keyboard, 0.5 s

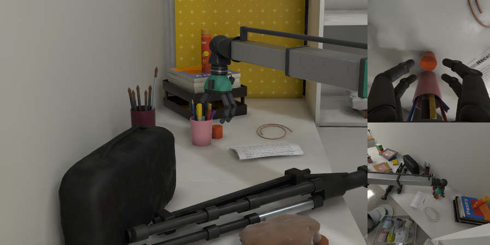R 100 520 1842, -7 99 -8, 79 1 -61, 56, tips 19 -36 146, 18 36 147, -18 36 147, -18 -35 147. Camera 592, -1 28 96, 100 3 0

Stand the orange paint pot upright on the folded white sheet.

> f44
